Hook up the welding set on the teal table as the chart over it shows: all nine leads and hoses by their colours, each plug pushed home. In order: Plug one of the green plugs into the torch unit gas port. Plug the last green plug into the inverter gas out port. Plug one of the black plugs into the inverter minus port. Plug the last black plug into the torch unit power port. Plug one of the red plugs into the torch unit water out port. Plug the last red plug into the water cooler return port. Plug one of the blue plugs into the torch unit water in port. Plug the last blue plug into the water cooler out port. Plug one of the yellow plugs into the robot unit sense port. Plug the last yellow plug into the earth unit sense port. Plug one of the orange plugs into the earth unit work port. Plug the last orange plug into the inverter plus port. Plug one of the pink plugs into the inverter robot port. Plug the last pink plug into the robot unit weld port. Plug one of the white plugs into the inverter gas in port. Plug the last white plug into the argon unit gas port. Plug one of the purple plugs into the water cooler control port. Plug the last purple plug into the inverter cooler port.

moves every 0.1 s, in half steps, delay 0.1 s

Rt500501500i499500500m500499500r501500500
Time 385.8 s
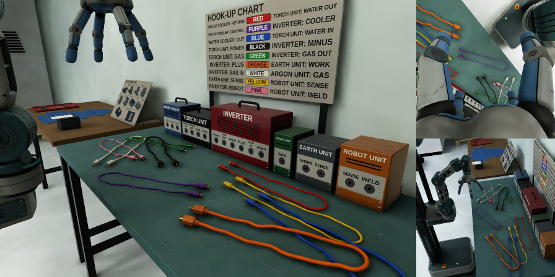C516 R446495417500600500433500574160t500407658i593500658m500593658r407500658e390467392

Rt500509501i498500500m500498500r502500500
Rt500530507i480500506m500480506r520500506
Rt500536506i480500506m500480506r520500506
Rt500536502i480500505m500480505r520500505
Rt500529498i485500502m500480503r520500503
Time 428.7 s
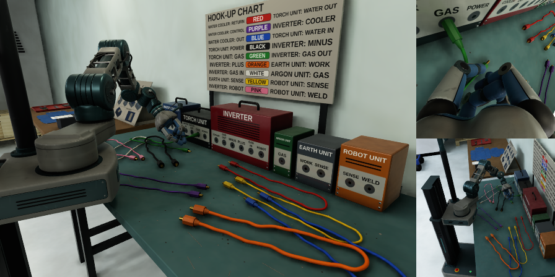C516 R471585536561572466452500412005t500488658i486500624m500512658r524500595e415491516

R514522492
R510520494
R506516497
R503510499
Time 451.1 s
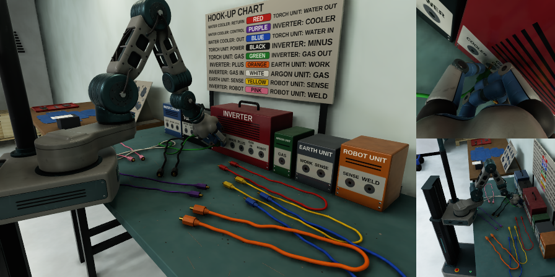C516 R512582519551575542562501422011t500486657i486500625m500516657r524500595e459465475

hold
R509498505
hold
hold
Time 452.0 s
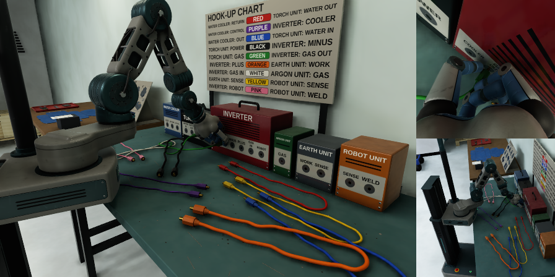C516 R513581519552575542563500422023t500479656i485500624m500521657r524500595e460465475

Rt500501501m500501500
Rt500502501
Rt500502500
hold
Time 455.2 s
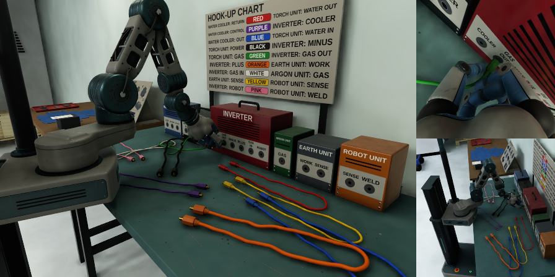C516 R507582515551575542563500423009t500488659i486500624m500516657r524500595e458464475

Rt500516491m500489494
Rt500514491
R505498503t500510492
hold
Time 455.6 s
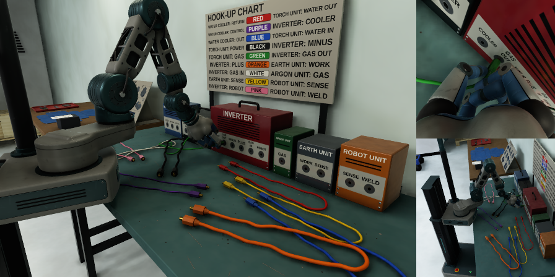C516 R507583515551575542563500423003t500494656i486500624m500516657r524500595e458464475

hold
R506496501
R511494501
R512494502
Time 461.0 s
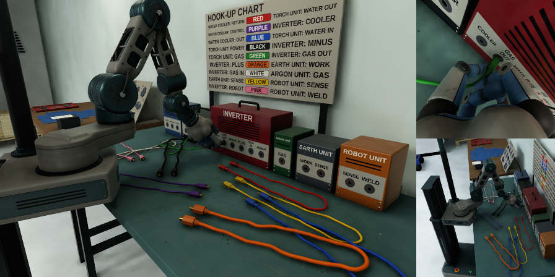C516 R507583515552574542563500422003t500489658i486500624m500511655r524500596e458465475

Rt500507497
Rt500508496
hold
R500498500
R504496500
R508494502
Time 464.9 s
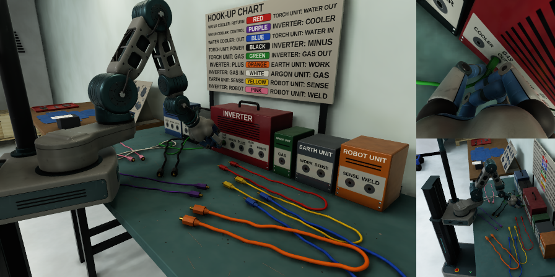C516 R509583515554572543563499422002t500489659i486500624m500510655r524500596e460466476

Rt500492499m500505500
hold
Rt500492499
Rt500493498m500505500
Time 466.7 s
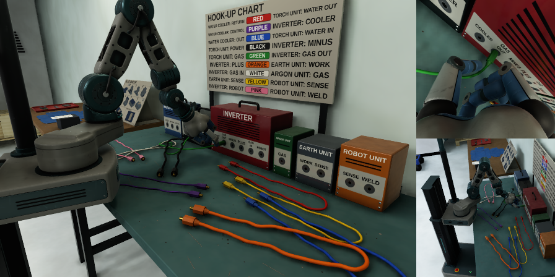C516 R503578511553577536556500417026t500478658i486500624m500522657r524500596e445462472

R469472474488540525500
R463470472487544527500
R460470469489550528500
R455472466492554530500
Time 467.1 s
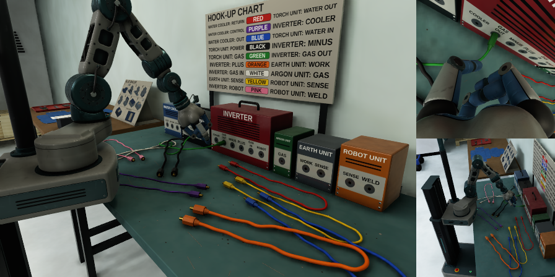C516 R496573505545588516532500405026t500478658i486500624m500522657r524500596e430459471

R451474461496556532500
R451476457499558531500
R449480456501560528500
R446484454503560524500
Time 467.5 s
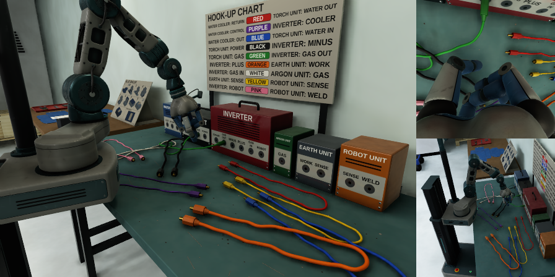C516 R486567497528596499493501400026t500478658i486500624m500522657r524500596e423457468

R445490451504560521500
R448496450506558517500
R452504455507554513500
R458512456504550509500e476500489
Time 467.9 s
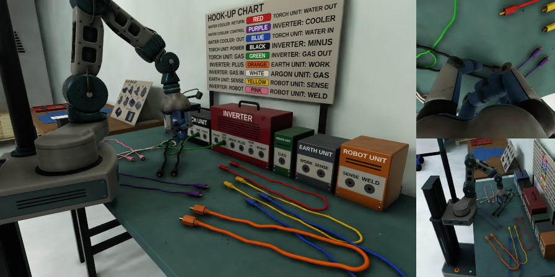C516 R474565487512599494453501412026t500478658i486500624m500522657r524500596e418455463

R469522460503546506500e487504499
R484532466502542505500e504508505
R504536477501532503500e524512511
R517534489500522500500
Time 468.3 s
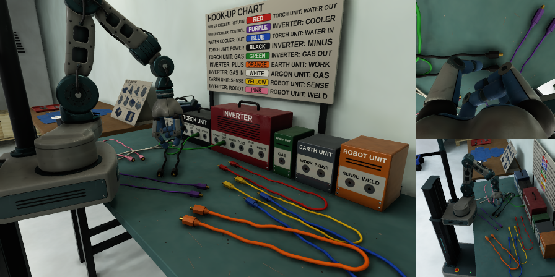C516 R467571478504600495424500435026t500478658i486500624m500522657r524500596e417456462

R515522497500512500500
hold
hold
hold
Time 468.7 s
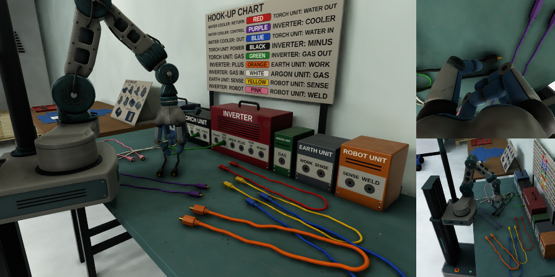C516 R470574478504600494419500441026t500478658i486500624m500522657r524500596e421457463

hold
R500486500
R500472500
R500466500
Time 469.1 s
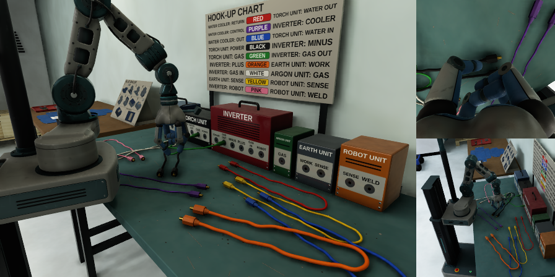C516 R470573478504600494420500441026t500478658i486500624m500522657r524500596e420457463

R501470498
R501482498
hold
R500500500
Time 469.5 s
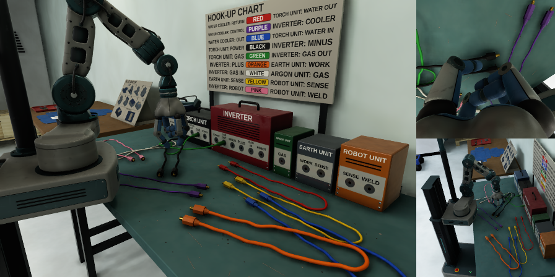C516 R470567478504600495420500440026t500478658i486500624m500522657r524500596e416456461

hold
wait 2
R500500500500498500500
R501500503499492502500
R502500505498484503500
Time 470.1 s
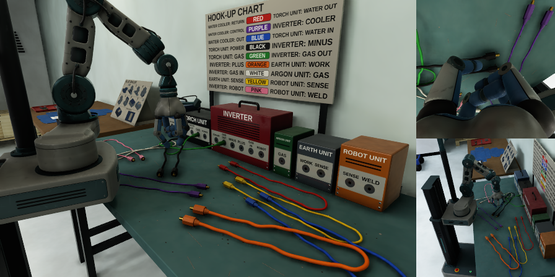C516 R470567478504600494420500440026t500478658i486500624m500522657r524500596e416456461

R504502509498476503500
R505502512498470503500
R504502514497464505500
R505502516498456508500
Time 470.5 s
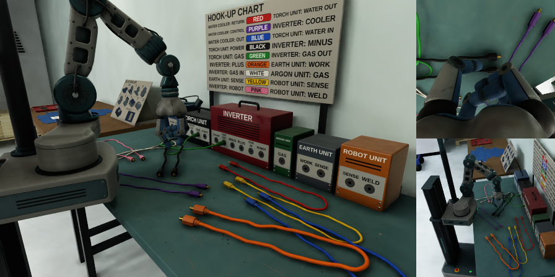C516 R470568480502600493433497426026t500478658i486500624m500522657r524500596e418456463

R506504517497450510500
R508504518497444510500e529502509
R505502519498438512500e532500509
R507502520499434513500e534502509
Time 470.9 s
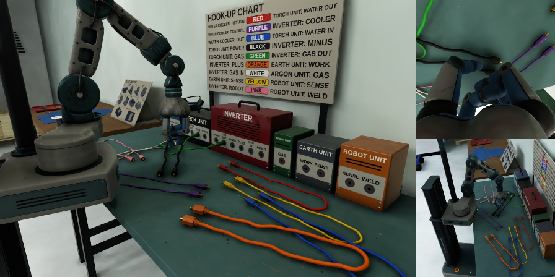C516 R471568483499600491460492409026t500478658i486500624m500522657r524500596e422457465

R507504520498428515500e533504514
R507504520498422515500e535504515
R507504520499418518500e536504513
R508504518501416519500e537504511
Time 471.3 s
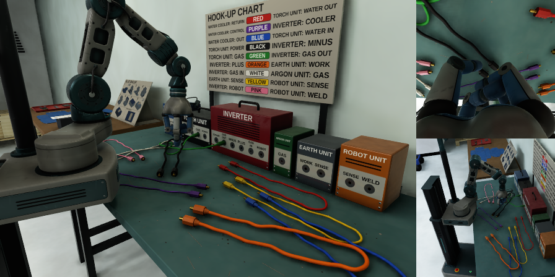C516 R473569488493599487519489402026t500478658i486500624m500522657r524500596e431457468

R508504518502412522500e539506512
R506504517504408523500e539506512
R506504515503406524500e539506512
R507502513504404525500
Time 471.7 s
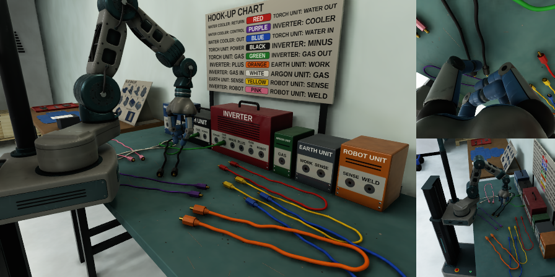C516 R474570491488598482575497434026t500478658i486500624m500522657r524500596e439459471

R506502510505402528500
R504502509506402531500
R503502506506402531500
R503502504508402532500e537506507
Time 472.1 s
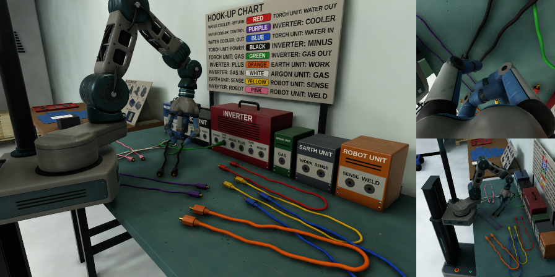C516 R475570493484596476598514490026t500478658i486500624m500522657r524500596e444460473

R502502501507402533500
R501502498507402536500
R499500497507406536500
R497500496509408537500e528510499
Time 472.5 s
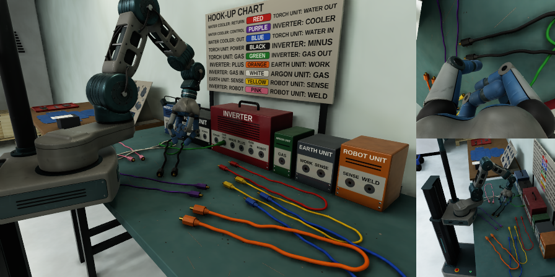C516 R475570493481593468575535556026t500478658i486500624m500522657r524500596e451461475

R498500492508410539500
R499500490506414538500
R496498491506418538500
R492498489506422538500
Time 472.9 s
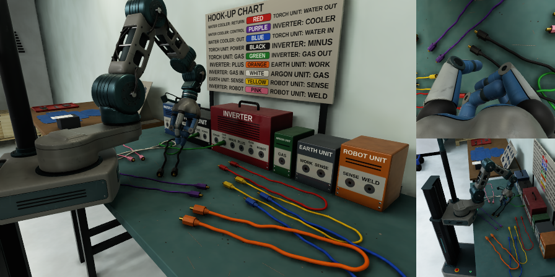C516 R474570491480589459508543590026t500478658i486500624m500522657r524500596e457464475

R495498488506426538500
R493500487505430537500e518508496
R493500487506436535500
R494498485506440535500
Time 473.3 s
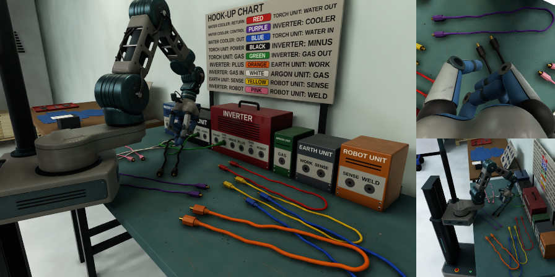C516 R473570489480586452456536583026t500478658i486500624m500522657r524500596e459465475

R493498487505446532500
R492498489502452529500
R495500488503456524500
R495500488504462523500
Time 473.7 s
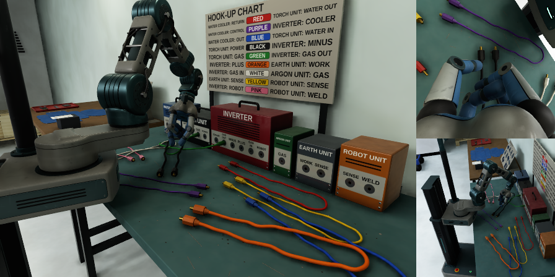C516 R472569486480582446419517556026t500478658i486500624m500522657r524500596e461466474

R496498491503468520500
R495498493502474517500
R496498495501480514500
R498500495500486509500
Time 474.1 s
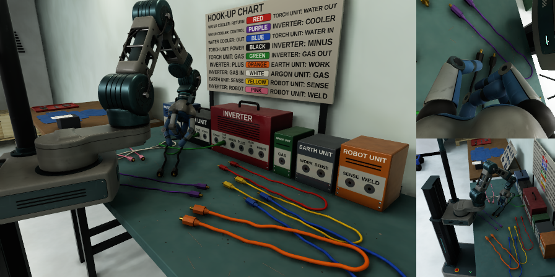C516 R471569484481581444408505538026t500478658i486500624m500522657r524500596e461467474

R499500497500492504500
R498500499501496503500
hold
hold
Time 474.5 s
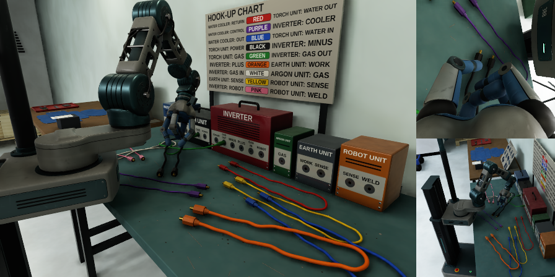C516 R471569484482580443405500531026t500478658i486500624m500522657r524500596e461467474

R507512504
R511524509
R515532510
R517534511
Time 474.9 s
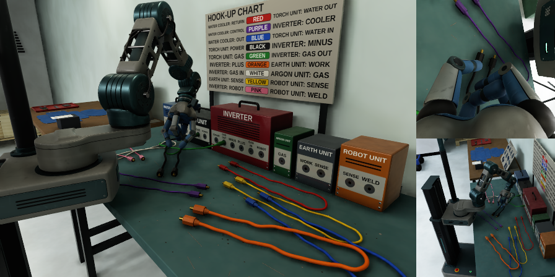C516 R472571484481580443405500531026t500478658i486500624m500522657r524500596e462469475

R515532510498500499500
R511528509
R504516505
hold
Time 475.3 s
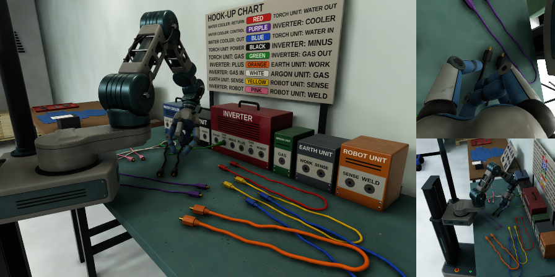C516 R475578486481579442405500531026t500478658i486500624m500522657r524500596e465474480

R501500498
hold
hold
R494508483
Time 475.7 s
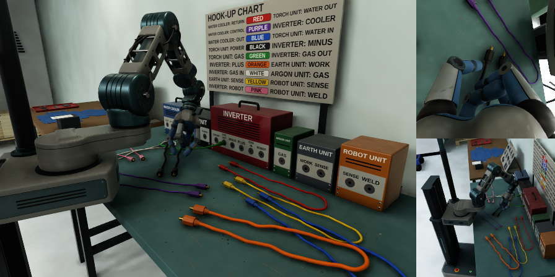C516 R475579486481579442405500531026t500478658i486500624m500522657r524500596e465474481

R489518466499496502500
R487524458494490503500
R487530461489482503500
R488534468489480503500
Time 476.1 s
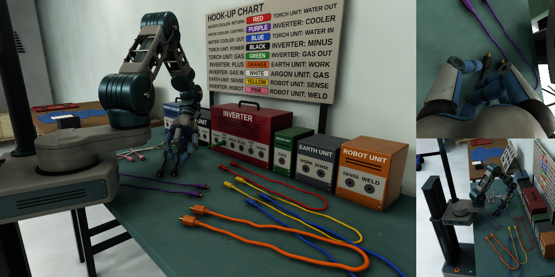C516 R473584479484577438403500524026t500478658i486500624m500522657r524500596e464475481

R489532474490482501500
R494530483493486501500
R495528488493488501500
R497524494
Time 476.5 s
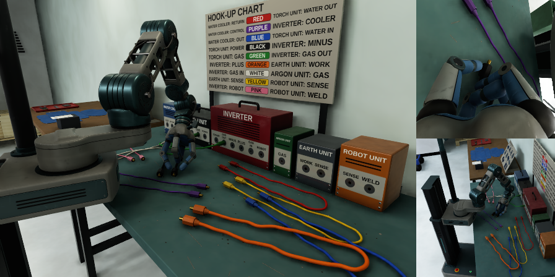C516 R471590475490572432401500514026t500478658i486500624m500522657r524500596e462480487

R497518496
hold
hold
R500502500
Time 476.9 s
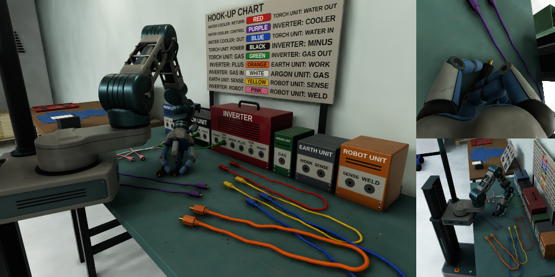C516 R471592474491572431401500513026t500478658i486500624m500522657r524500596e462482488

Rt500500499
hold
hold
Rm500500501
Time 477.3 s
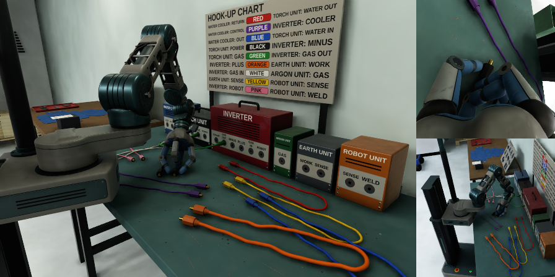C516 R471592474491572431401500513025t500478657i486500624m500522657r524500596e462482488

R502500501t500500501
hold
hold
Rm500500501
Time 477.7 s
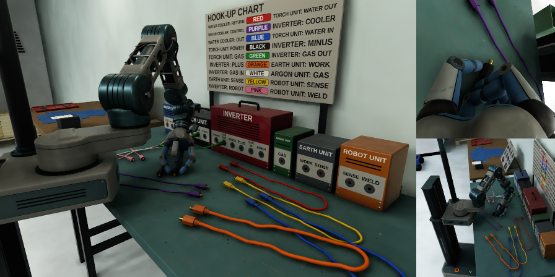C516 R471592474491572431401500513025t500478658i486500624m500522658r524500596e462482488

R500500500500500500500
hold
Rm500501499
hold
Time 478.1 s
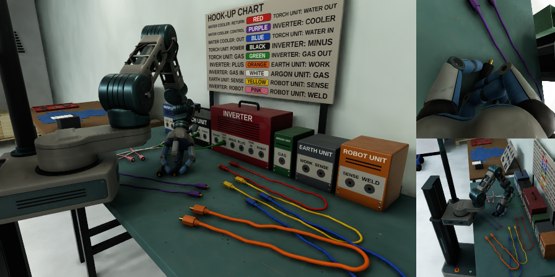C516 R471592474491572431401500513025t500478658i486500624m500522658r524500596e462482488

Rm500503499
Rm500501500
Rm500499500
Rt500499499
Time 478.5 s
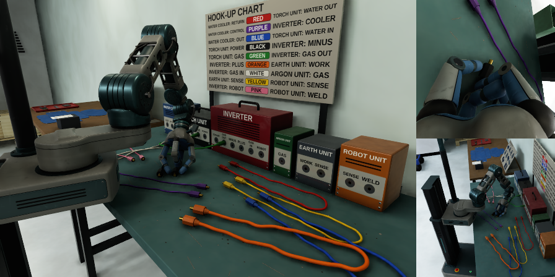C516 R471592474491572431401500513026t500478658i486500624m500523657r524500596e462482488

R499498497
hold
hold
Rt500501501
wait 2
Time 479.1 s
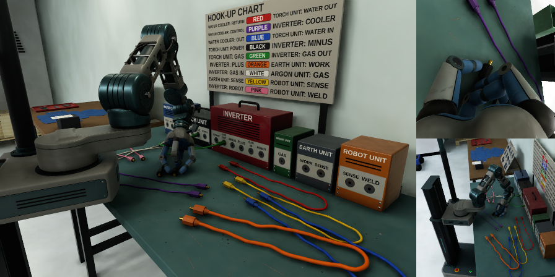C516 R471592474491572431401500513025t500478658i486500624m500522657r524500596e462482488

R500502500
R500504500
hold
R500502500501500498500t500499500
hold
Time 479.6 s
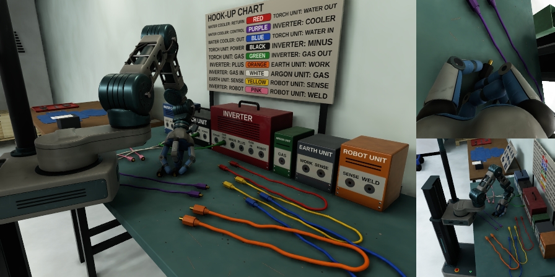C516 R471592474491572431401500513025t500478658i486500624m500522657r524500596e462482488

R500502500500500500500
hold
Rm500501501
Rt500499500
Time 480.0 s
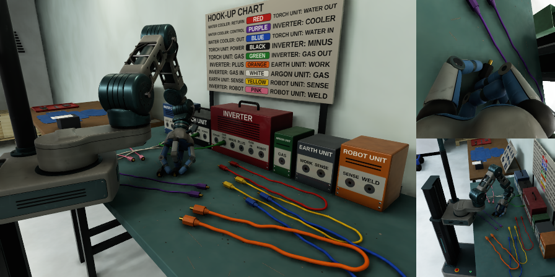C516 R471592474491572431401500513025t500478657i486500624m500522657r524500596e462482488

hold
R502500501m500502501
hold
Rt500501500m500503501
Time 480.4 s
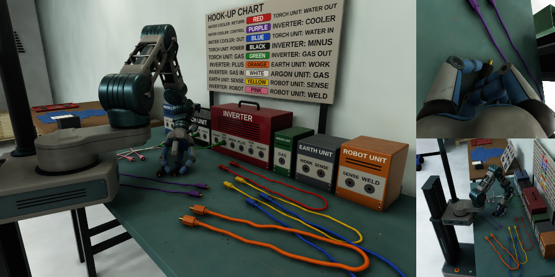C516 R471592474491572431401500513026t500477657i486500624m500522658r524500596e462482488

hold
Rm500502500
hold
R500500500m500501499
R498498499m500500499
Rm500499500
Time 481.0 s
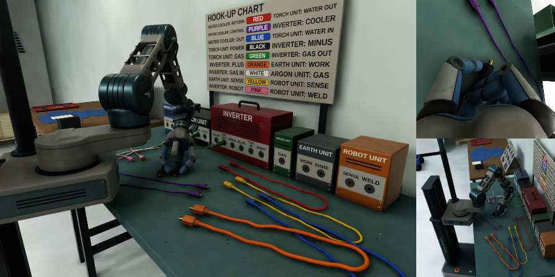C516 R471592474491572431401500513026t500478657i486500624m500523657r524500596e462482488

hold
hold
hold
R500502500
R500504500
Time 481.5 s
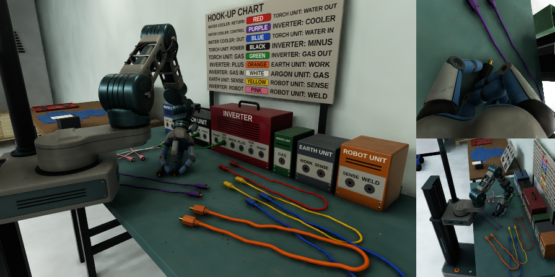C516 R471592474491572431401500513025t500478657i486500624m500522657r524500596e462482488

hold
hold
hold
R500500500
Rm500499501
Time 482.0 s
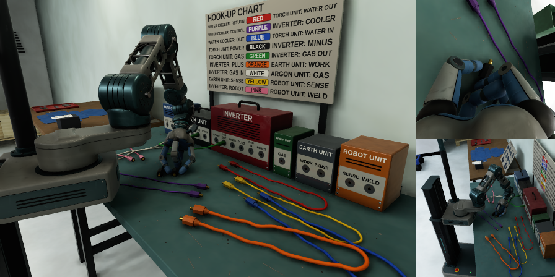C516 R471592474491572431401500513025t500478657i486500624m500522657r524500596e462482488

hold
hold
hold
Rm500501500
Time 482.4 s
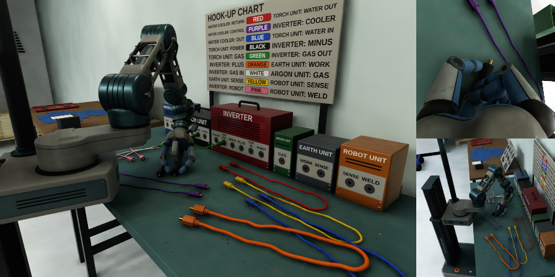C516 R471592474491572431401500513024t500478657i486500624m500521658r524500596e462482488

Rm500501499
Rt500502500m500495499
Rm500493499
Rm500495500
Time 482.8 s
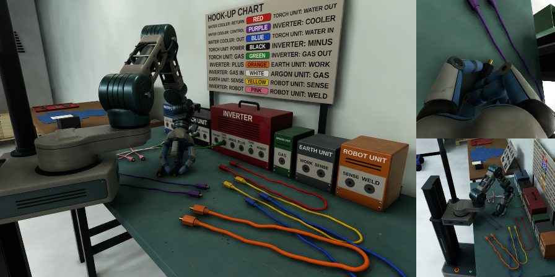C516 R471592474491572431401500513021t500479658i486500624m500519658r524500596e462482488

Rm500494500
Rt500502500
Rt500503499m500495499
R501502498t500505499m500496498
Rt500506497m500499498
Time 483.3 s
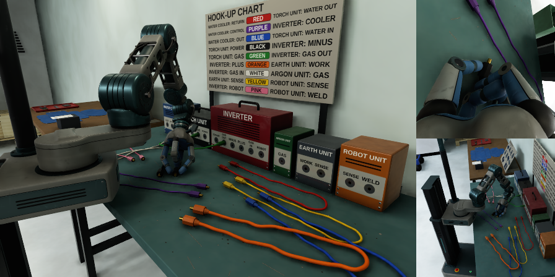C516 R471592474491572431401500513019t500479658i486500624m500517659r524500596e462482488

Rt500507497m500502499
Rt500506496m500503499
Rm500501499
Rt500502498m500498498
